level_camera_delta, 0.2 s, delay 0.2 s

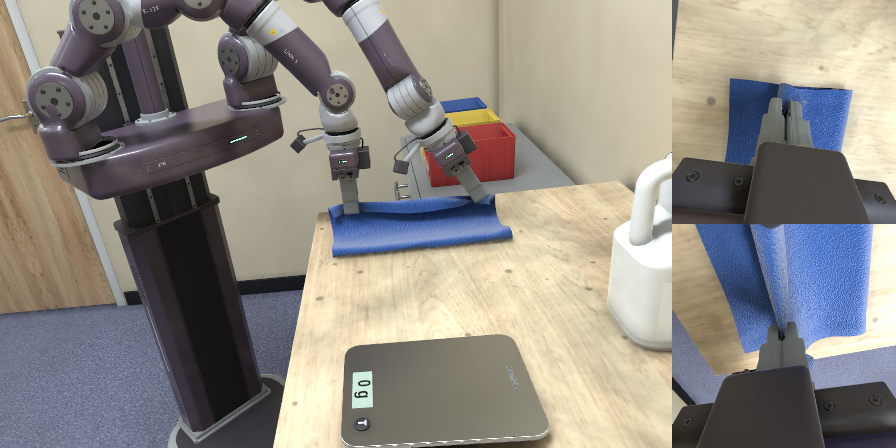R -23 397 939, 0 100 0, -8 0 -100, 4. L 216 392 920, 50 86 -4, -7 -1 -100, 6. Camera 1359, -6 42 91, 99 14 0

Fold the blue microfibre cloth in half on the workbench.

R501530522501500499496 L501528522500500500501
